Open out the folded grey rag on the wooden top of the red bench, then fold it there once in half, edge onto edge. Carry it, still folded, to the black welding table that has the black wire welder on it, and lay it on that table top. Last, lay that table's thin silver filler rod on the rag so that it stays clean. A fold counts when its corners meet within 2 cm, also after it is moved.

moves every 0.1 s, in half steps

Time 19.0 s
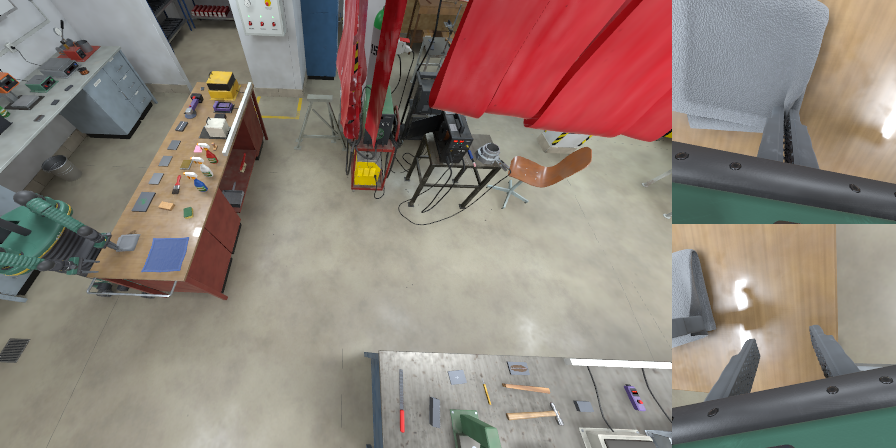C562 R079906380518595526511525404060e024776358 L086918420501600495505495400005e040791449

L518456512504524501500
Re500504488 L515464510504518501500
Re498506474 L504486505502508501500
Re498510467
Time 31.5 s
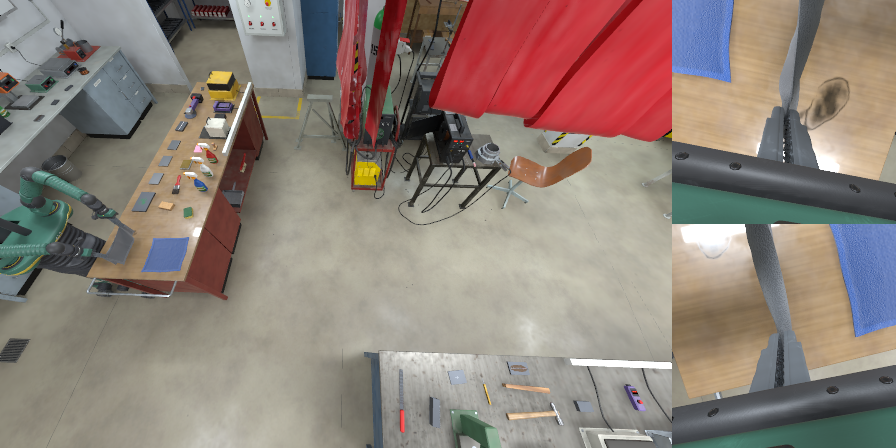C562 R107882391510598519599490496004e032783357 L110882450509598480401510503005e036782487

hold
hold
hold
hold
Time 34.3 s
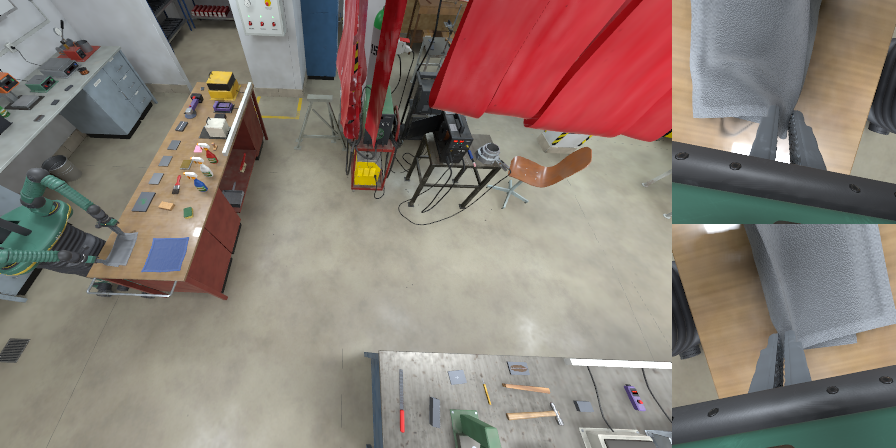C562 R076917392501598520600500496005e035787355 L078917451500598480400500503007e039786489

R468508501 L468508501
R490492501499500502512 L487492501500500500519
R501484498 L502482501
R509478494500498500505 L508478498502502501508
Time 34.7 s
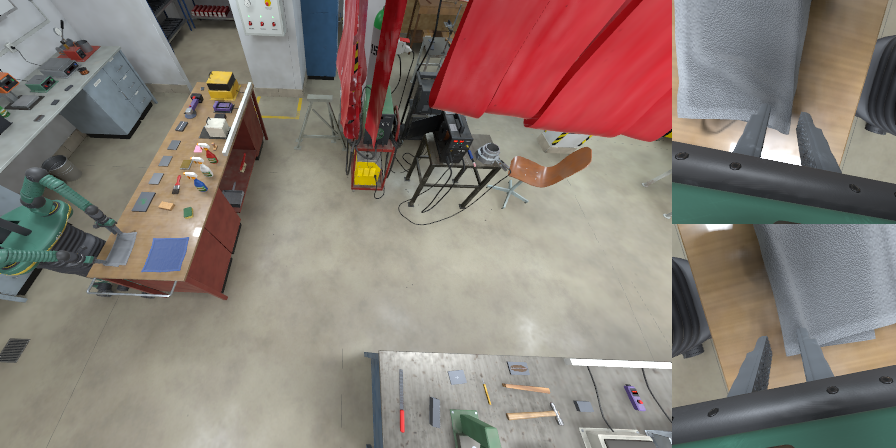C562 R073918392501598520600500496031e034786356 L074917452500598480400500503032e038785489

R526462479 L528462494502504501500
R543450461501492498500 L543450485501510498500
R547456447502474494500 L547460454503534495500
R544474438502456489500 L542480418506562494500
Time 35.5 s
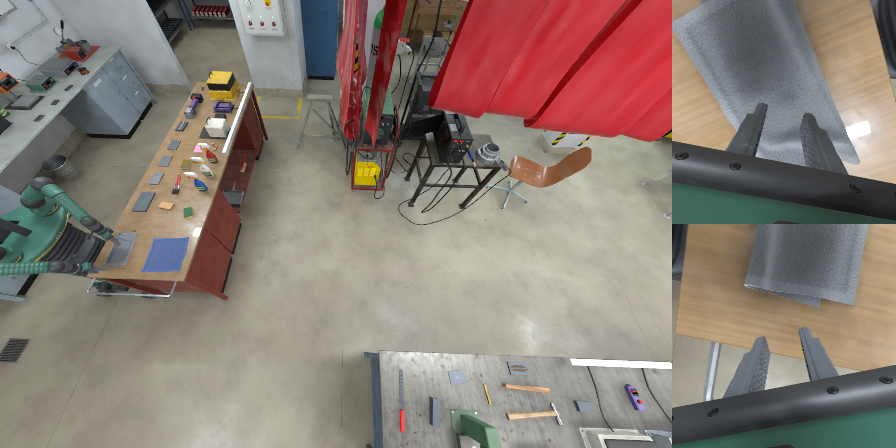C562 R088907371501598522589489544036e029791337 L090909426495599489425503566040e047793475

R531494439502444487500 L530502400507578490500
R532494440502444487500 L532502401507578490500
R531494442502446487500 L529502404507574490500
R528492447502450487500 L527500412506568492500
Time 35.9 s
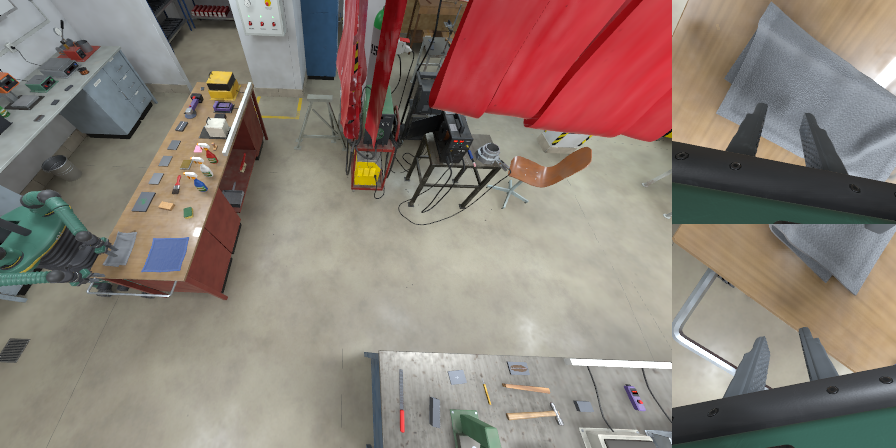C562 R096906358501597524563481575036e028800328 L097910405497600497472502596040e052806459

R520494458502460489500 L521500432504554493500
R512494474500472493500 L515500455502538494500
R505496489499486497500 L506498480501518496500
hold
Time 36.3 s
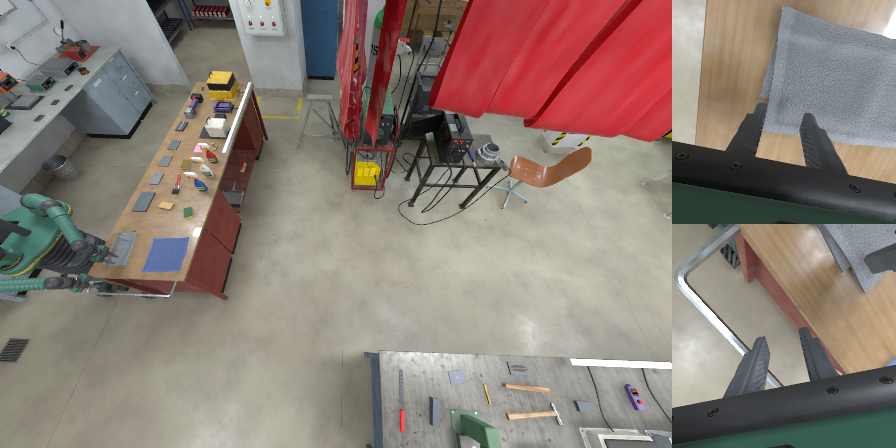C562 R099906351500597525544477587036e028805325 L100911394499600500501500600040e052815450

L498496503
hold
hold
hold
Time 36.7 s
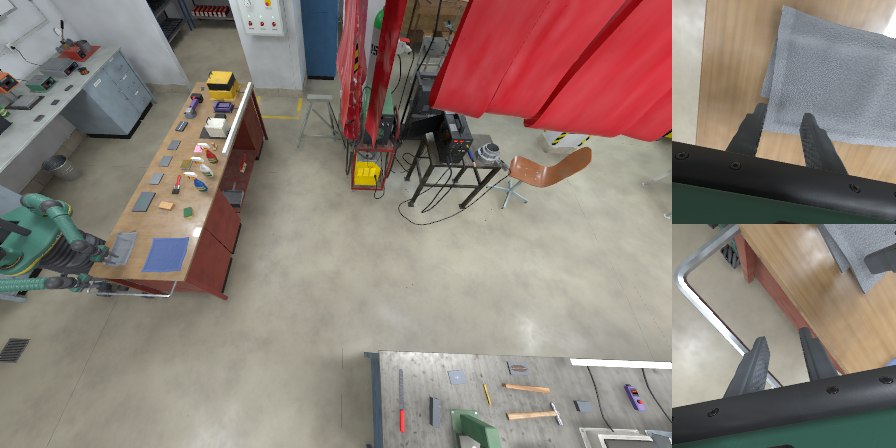C562 R099906351500597525544477587036e029805325 L100911394500600500501500600040e052814450

L515514495500496500496
L533532490500492500500
L535540490500490500500
L527538492499492497500
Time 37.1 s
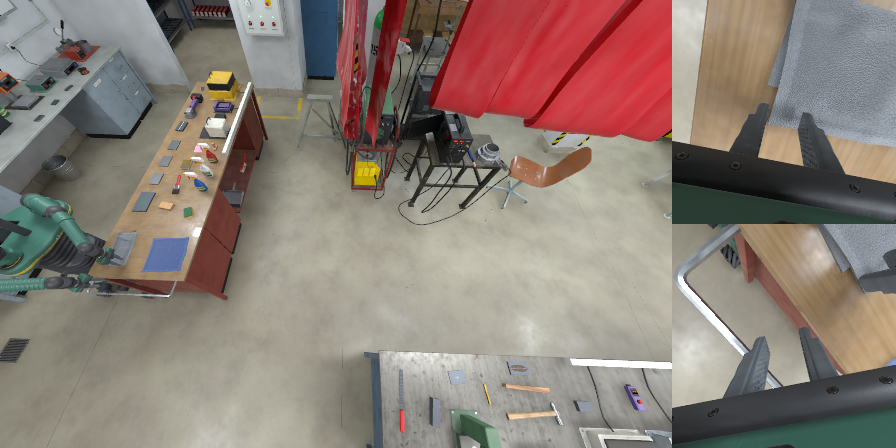C562 R099906351500597525544478587036e029805325 L106916392499600500497500600036e053824445

L513532494
L503524499
L498514503
hold
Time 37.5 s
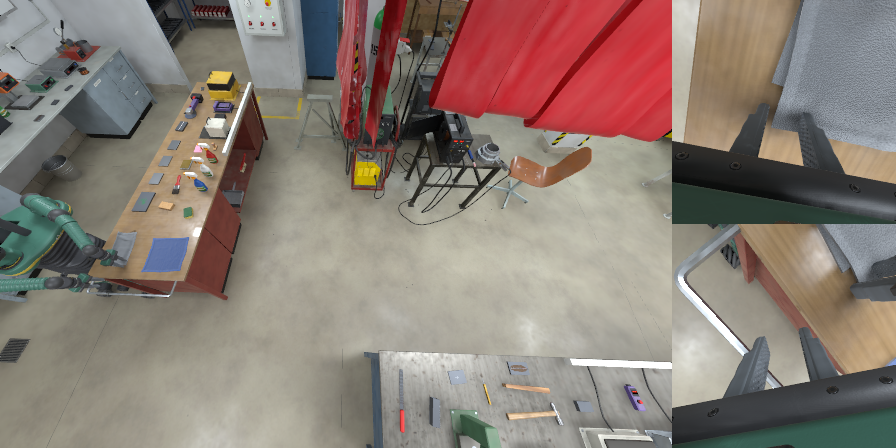C562 R099906351500597525544477587036e028805325 L108923391500600500495500600036e052830442

hold
hold
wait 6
L498500503
hold
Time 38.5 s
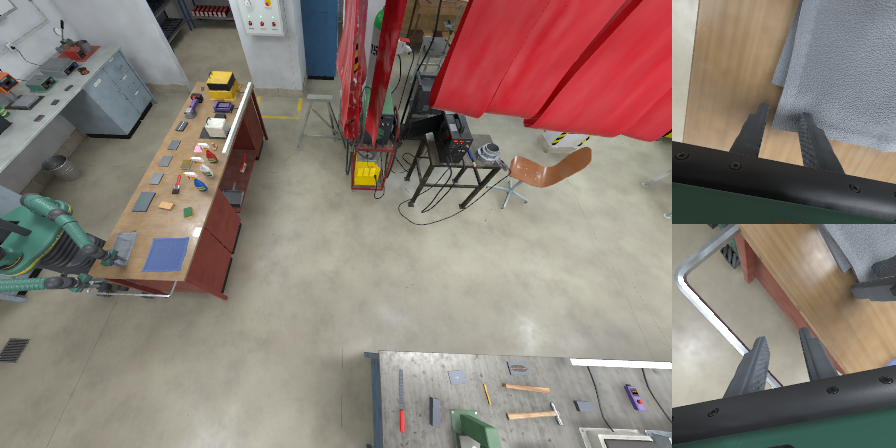C562 R099906351500597525544477587036e029805325 L108923391500600500495500600036e052830442

hold
hold
L496498502500500500464
hold
hold
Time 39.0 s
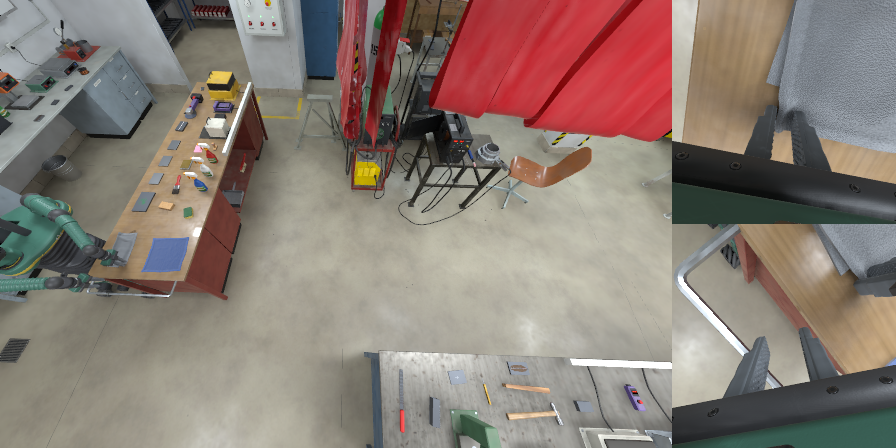C562 R099906351500597525544477587036e029805325 L108923391500600500495500600013e052831442

hold
hold
hold
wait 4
L485484509500498500500
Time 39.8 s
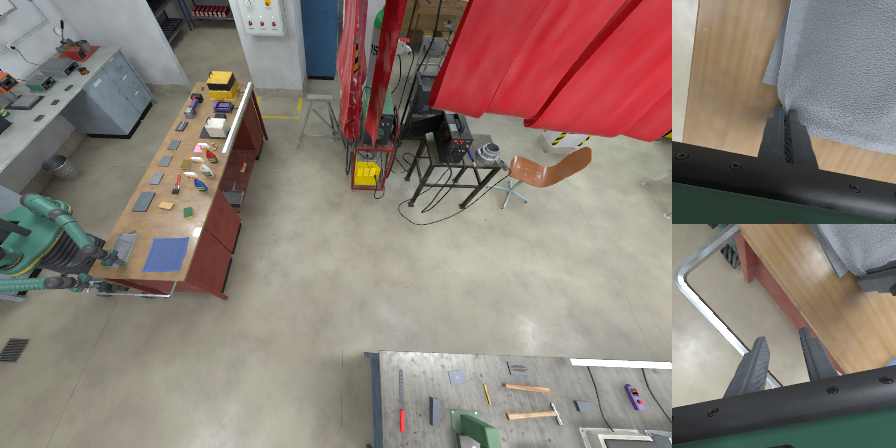C562 R099906351500597525544477587036e029805325 L108923391500600500495500600004e052831442

R498496503 L467466517499496502500
R496496509498498499500 L448444528497492501500
R495498523497494498500 L433430537496482502500
R491502554493484496500 L425430549492464504500
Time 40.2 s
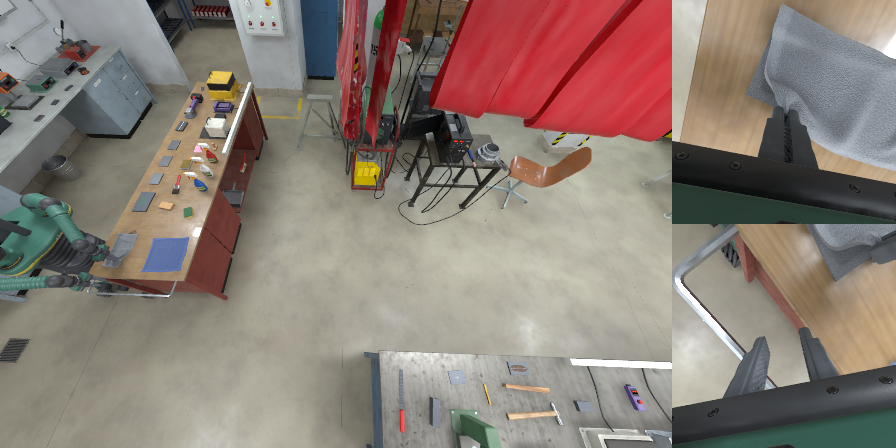C562 R099907354500597524541478588036e029804326 L097912397501600498485502599004e052812452

R488508583490474493500 L425438556487448508500
R488512602487468494500 L430448559486438510500
R487512607487468494500e536492550 L435454558483434511500
R486510601487470494500e535496552 L440458551485436509500
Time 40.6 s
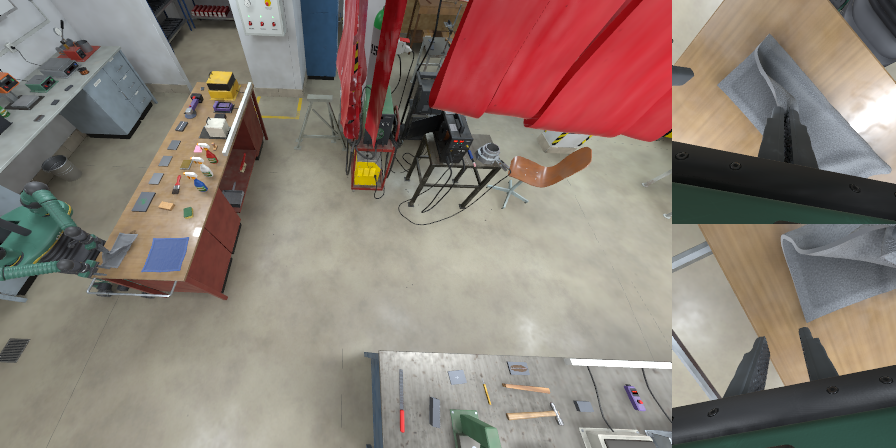C562 R097910375500599515519485597036e035801335 L083902409499599487444510582004e044791467

R485510591489472495500e532496553 L447462544487442508500
R488506569492478497500 L459470533490456508500
R492504545495486497500 L473480523494470506500
R497500522 L486490510496484502500
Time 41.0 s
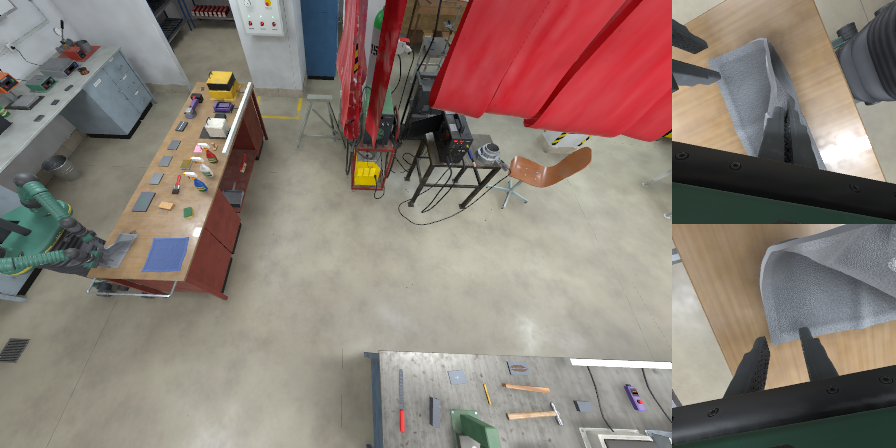C562 R095911387500600510506490599036e040800344 L076897415500598481424512563004e036781474

R500498507500498500500
L498496499499500502500
hold
hold
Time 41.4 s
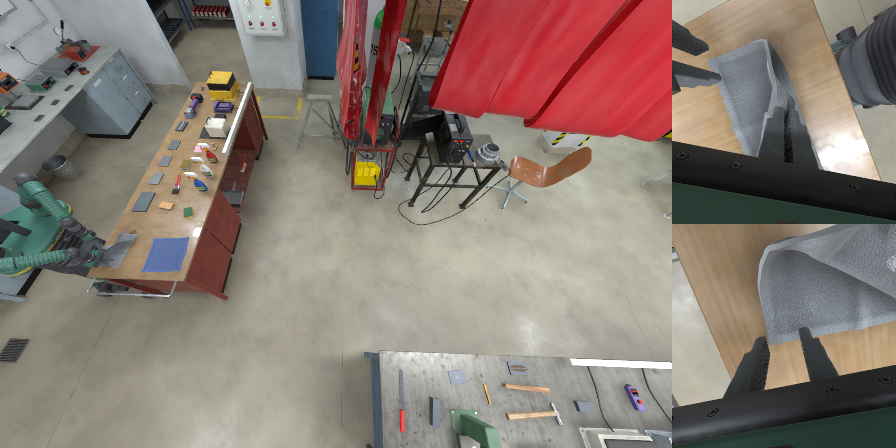C562 R095911388500600510505490599036e040800345 L075897415499598480422512562004e036780475

hold
hold
hold
hold
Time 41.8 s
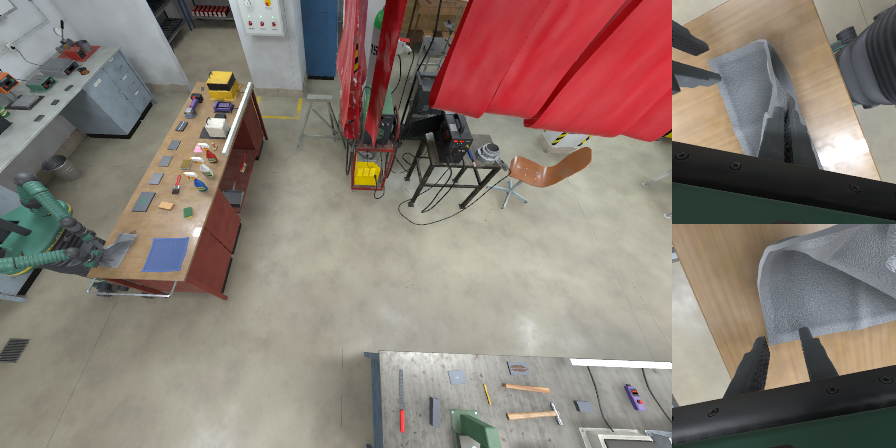C562 R095911388500600510505490599036e040800345 L075897415499598480422512562004e036780475

hold
R498514496494504498500
R500532493488510500500
R501538491486510500500
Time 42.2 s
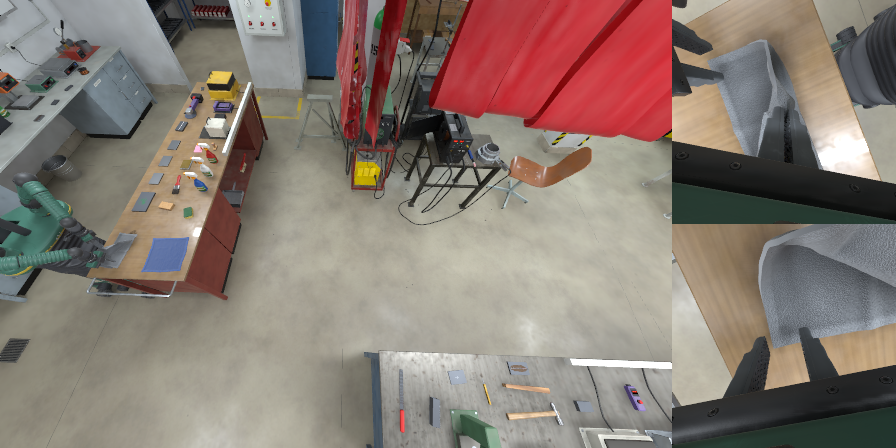C562 R095916387501600505510495599036e042801347 L075897415499598480422512562004e036780475

R500536493487508501500
R498532496
R498526499
hold
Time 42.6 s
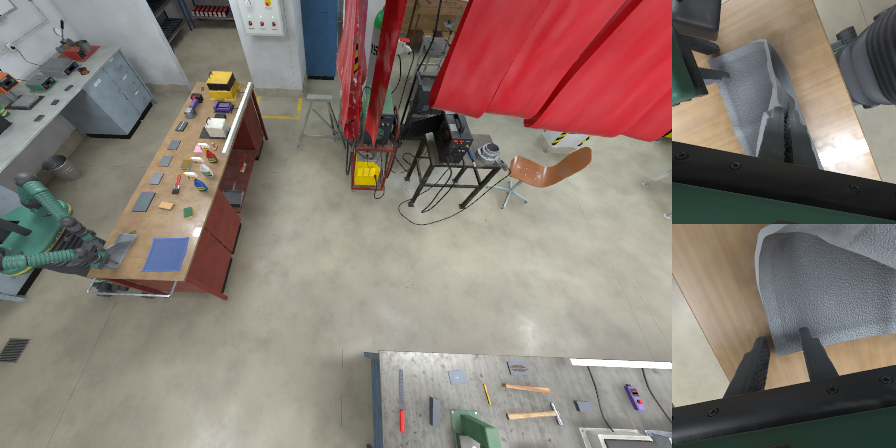C562 R095923386500600500512500599036e045804351 L075897415499598480422512562004e036780475

R497502501
hold
R497498501498500499464
L499498502
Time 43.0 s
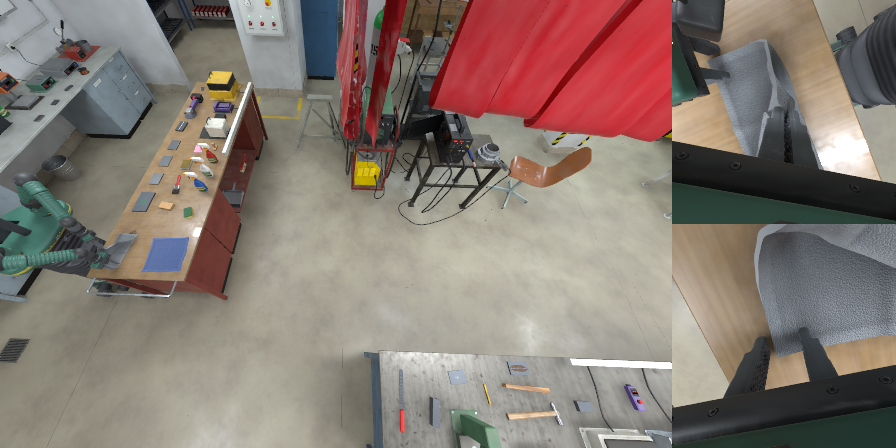C562 R095923386501600500512500599028e045805351 L075897415499598480422512562004e036780475

hold
hold
hold
hold
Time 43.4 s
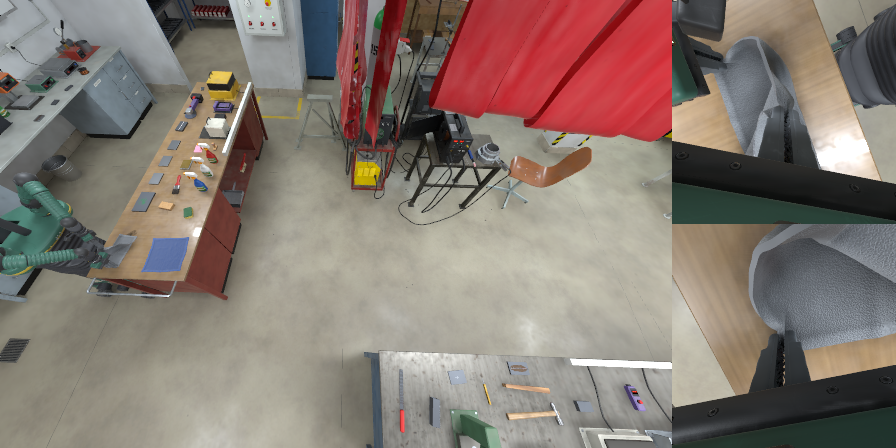C562 R095923386501600500512500599005e045804351 L075897415499598480422512562004e036780475

hold
hold
hold
hold
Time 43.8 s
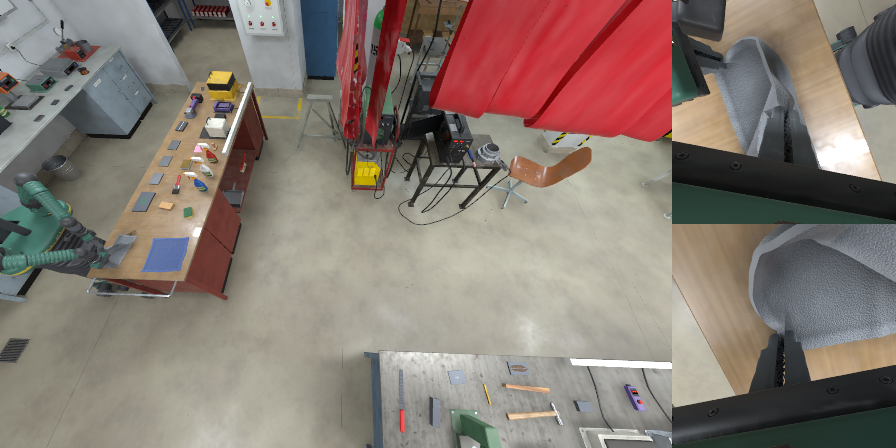C562 R095923386501600500512500599005e045804351 L075897415499598480422512562004e036780475

hold
hold
R511474502504516501500 L515482510499492497500
R525444502508532498500 L536464521498486496500
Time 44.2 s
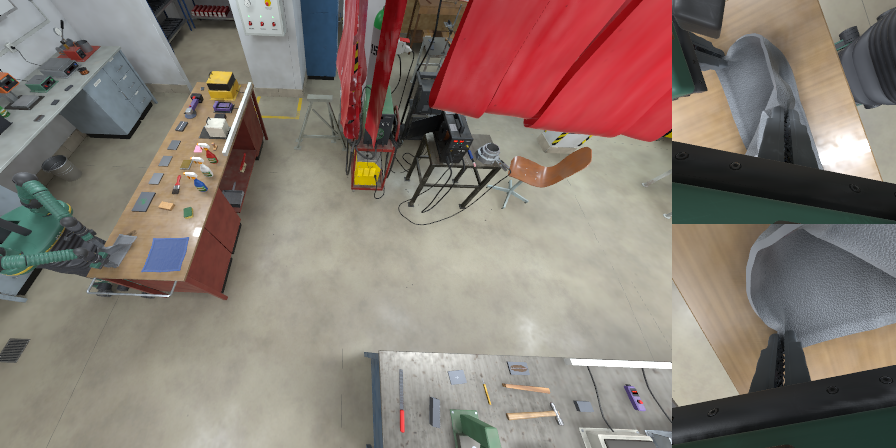C562 R097920386501600502520498598005e045804351 L078895416501598479420513559004e035780475

R538410504512548496500 L558444536496478495500
R549386506516562494500 L575430547496472492500
R558374507519570496500 L587422553496468492500
R563372506520572494500 L595422556496468492500
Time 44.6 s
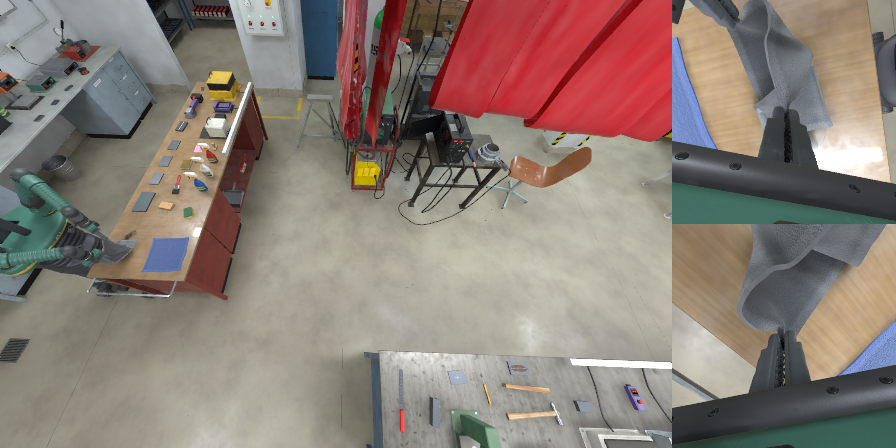C562 R108896387508599512560486579005e039795349 L094880426510597477411519542004e031777480

R569378507520572494500 L605426559496468492500
R572386507519572496500 L608430562497468491500
R574396508518568495500 L610436565497470491500
R574402508518564495500 L612440567496472492500
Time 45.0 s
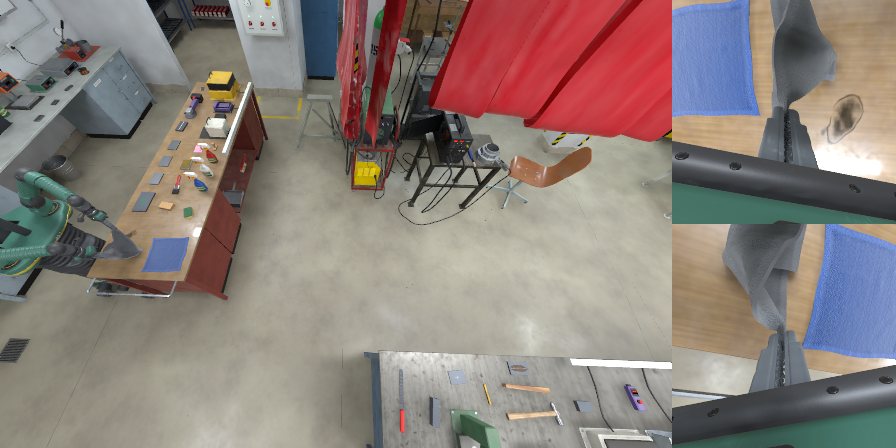C562 R123874388519596518589475538005e037790353 L118866438520595478405524521004e034779483

R571408509516562494500 L610444563496474492500
R568416506515556495500 L601450557497474491500
R552436505512544496500 L579460547498480492500
R534456503507530497500 L551470531499486494500
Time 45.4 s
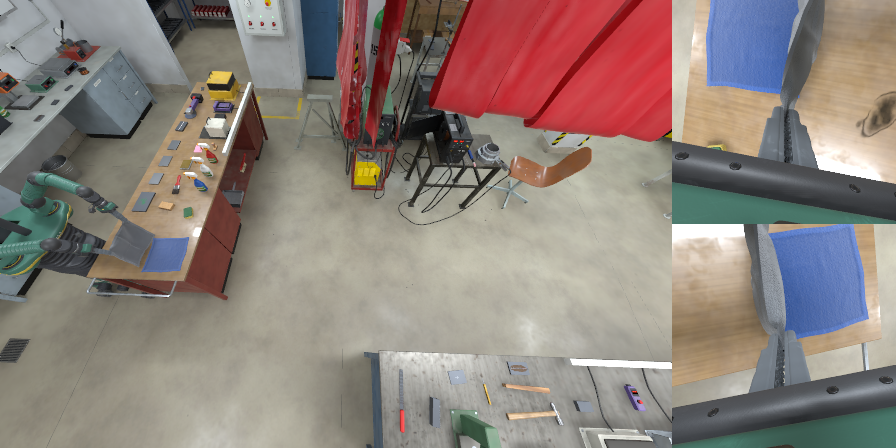C562 R136859389528594519596471501005e040791359 L137857450527594479404528505004e042787483

R516474501504516498500 L525484517
R503488499501506498500 L507492504499496497500
hold
hold
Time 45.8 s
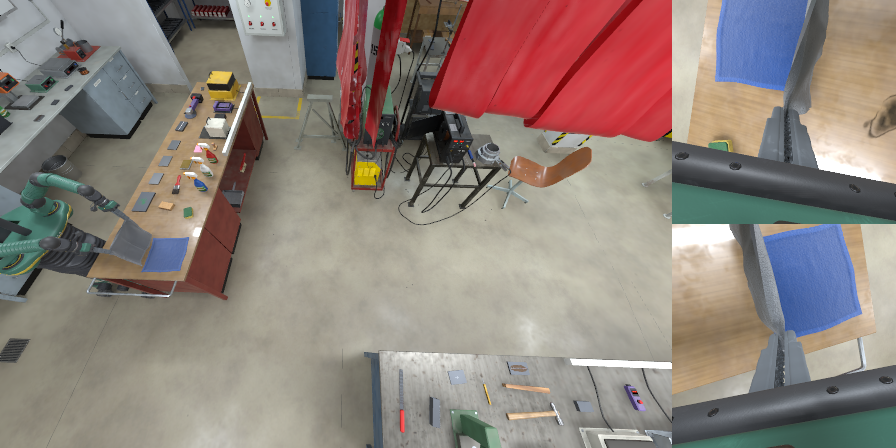C562 R138857389529594519596471496005e040791361 L139856451529594479405530503004e043789483

hold
hold
hold
L498496496
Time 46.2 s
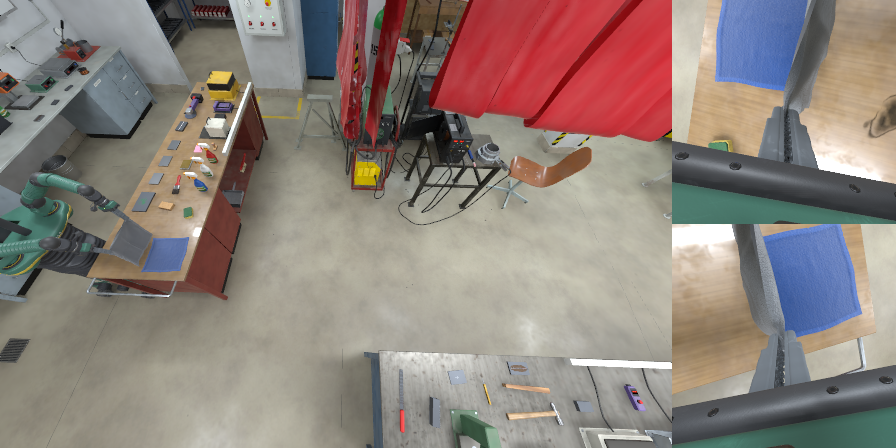C562 R138857389529594519596471496005e040791361 L139856451528594479405530503004e043789483

hold
hold
L497498501
hold
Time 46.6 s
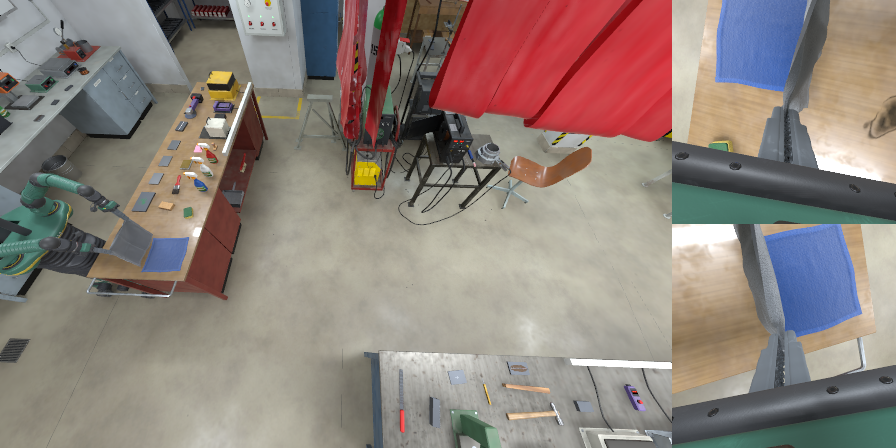C562 R138857389529594519596471497005e040791361 L140856450528594479405530503004e043789483

hold
hold
hold
hold
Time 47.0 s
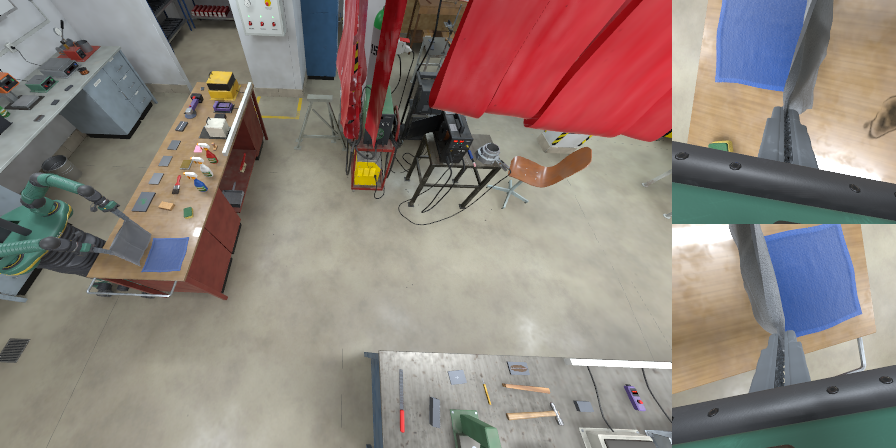C562 R138857389529594519596471497005e040791361 L140856450528594479405530503004e043789483

hold
hold
hold
hold
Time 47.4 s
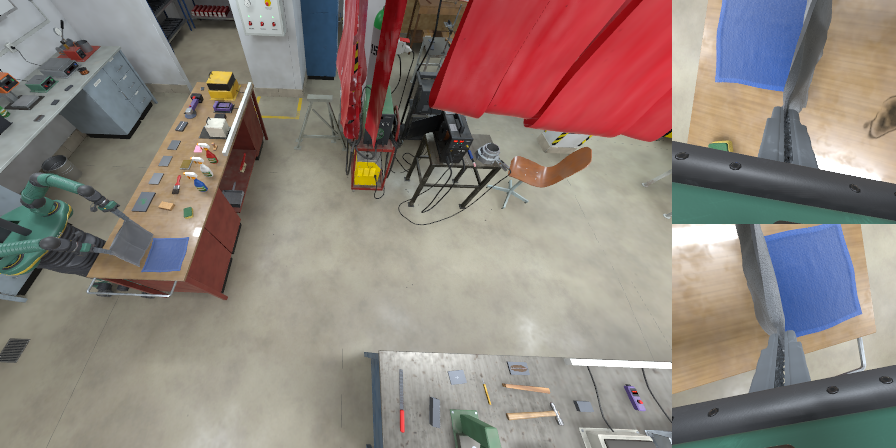C562 R138857389529594519596471497005e040791361 L140856450528594479405530503004e043789483

hold
hold
hold
hold
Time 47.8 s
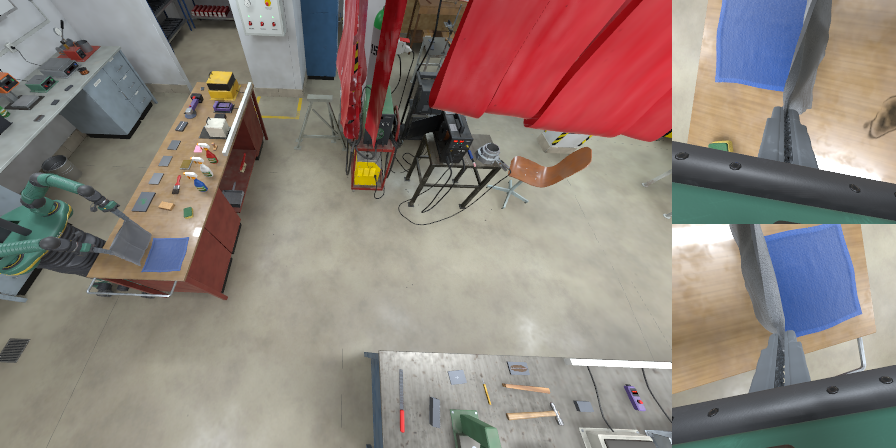C562 R138857389529594519596471497005e040791361 L140856450528594479405530503004e043789483

hold
hold
hold
hold
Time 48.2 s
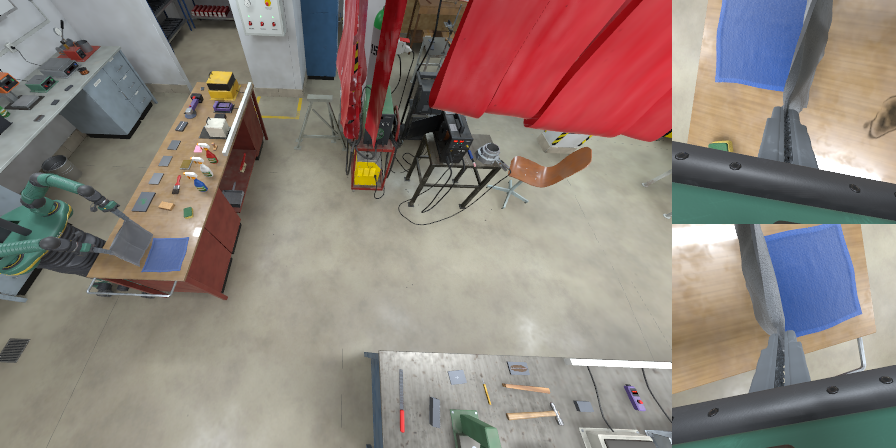C562 R138857389529594519596471497005e040791361 L140856450528594479405530503004e043789483

hold
hold
hold
hold
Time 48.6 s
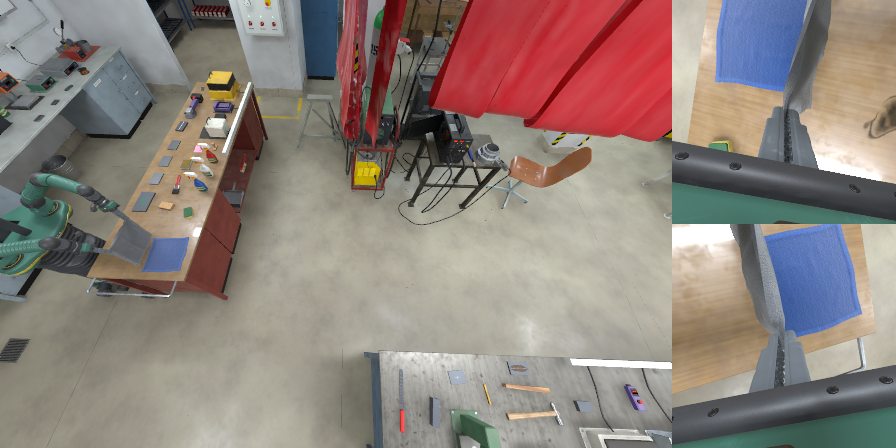C562 R138857389529594519596471497005e040791361 L140856450528594479405530503004e043789483

hold
hold
R477516502501500503500e494498487 L477516502501500503500
R455534504499500504500e484486477 L456536502498502506500
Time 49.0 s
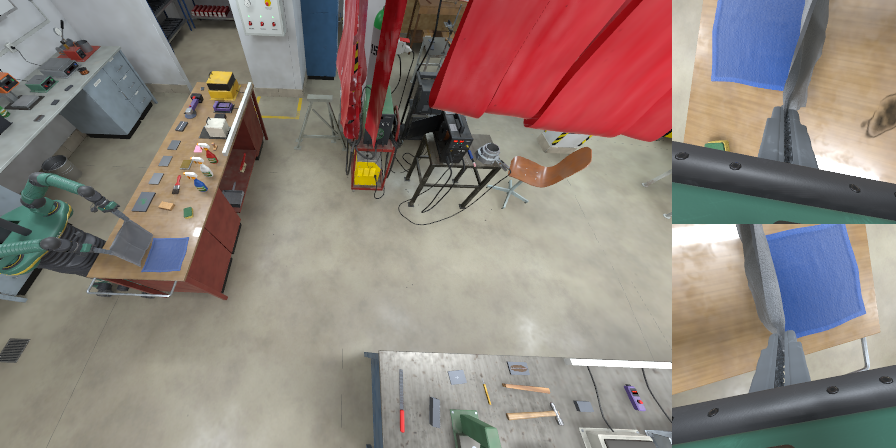C562 R136858389529594519596472497005e040790360 L138858450528594480404529503004e043788483

R428542503500500507500e470472476 L428544503499502509500
R410544503501500513500 L411544504500500512500
R404550504501500513500 L404550504501500513500e470472521
R408558504501500513500 L408558504501500513500
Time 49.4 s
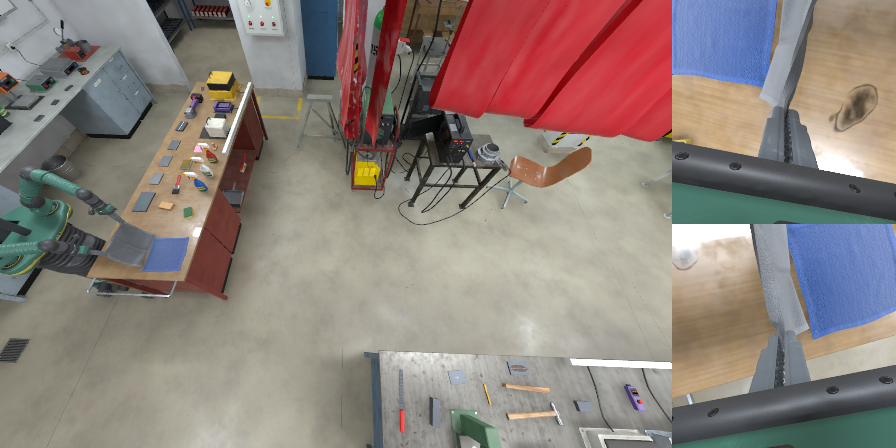C562 R120868390523596519597478497005e032783355 L122868451521596479403522504004e035781487

R417566503501500513500 L417566503500500512500
R422570501501500510500 L421570503500500512500
R424572503501502510500 L424572503501500510500
R424572503501500510500 L424572503502500508500
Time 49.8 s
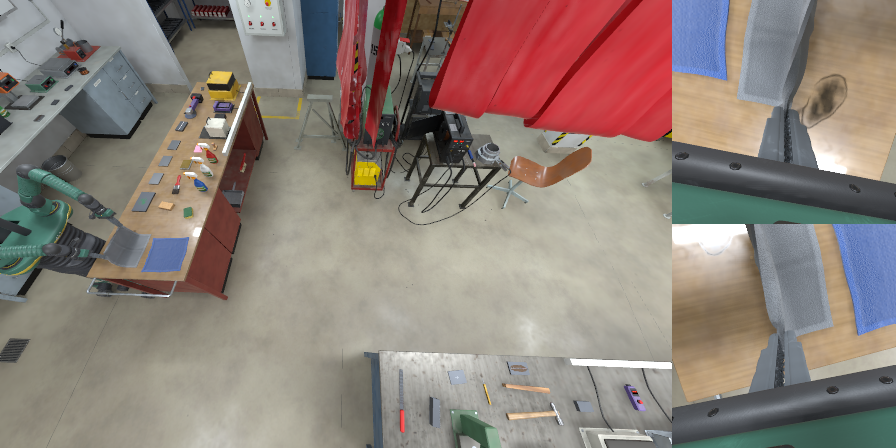C562 R102886391515597520599486496005e028780353 L103886452513597480401514504004e032778490

R424572503499500509500 L424572503500500507500
R424572503499500509500 L424572503499500509500
R424572503500500507500 L424572503501500510500
R424574503502500508500 L424572503501500510500
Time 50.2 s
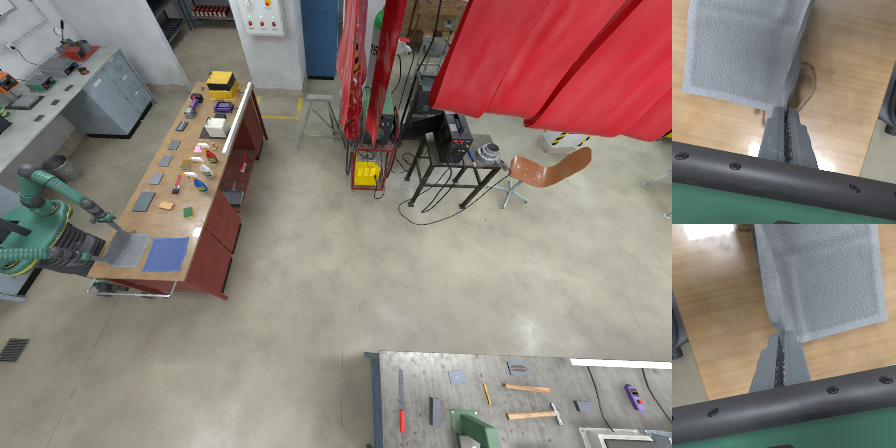C562 R086902392510598520600491496005e028781352 L088902452507598480400508504004e032779491

R424572503501500510500 L424572503502500508500
R424570503499500509500 L424570503500500507500
R422564501499500509500 L423564504500500507500
R424554503500500507515 L424554503501500510516
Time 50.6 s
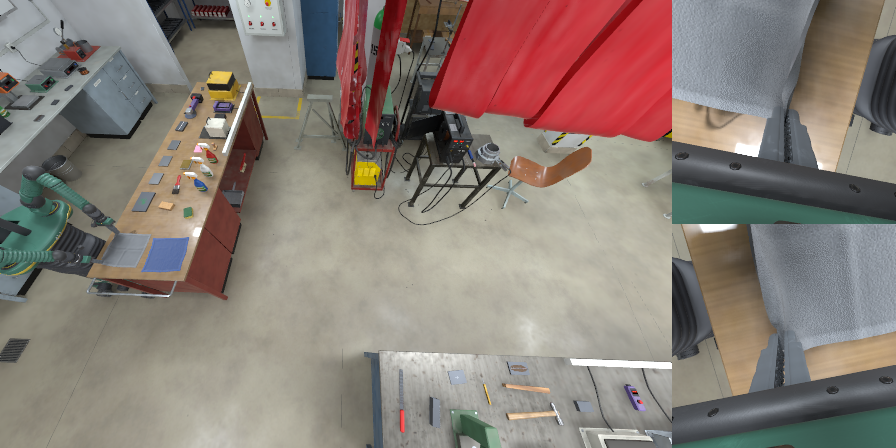C562 R072915392504598520600497496005e032784354 L074915453503598480400504504004e036782490

R441532502501500506500 L440532501
R460510500499500504529 L458510501501500503522
R476492501 L477492502
R487480501 L487480501
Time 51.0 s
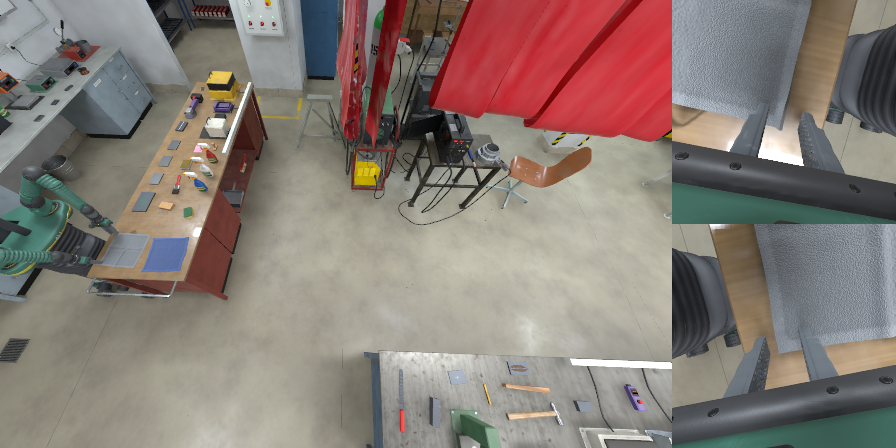C562 R063919392501598520600499496036e032784355 L065919453500598480400501504036e036782489

R490460501 L490460501
R493442500 L493442500
R507436500 L509436501
R530440498 L532440499
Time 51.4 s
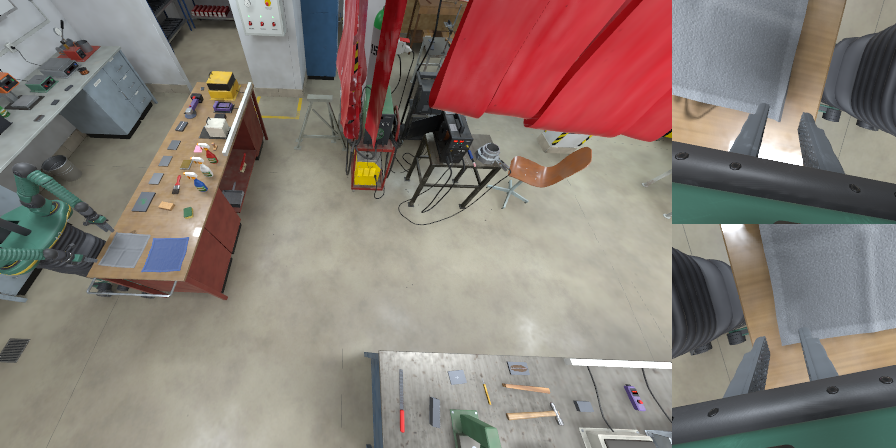C562 R063908392502598520600499496036e025778354 L065907453500598480400501504036e029776490

R568456499 L569456497
R599474498 L598474497
R614488498 L613488496
R615494497499500497500 L615496497499500497500
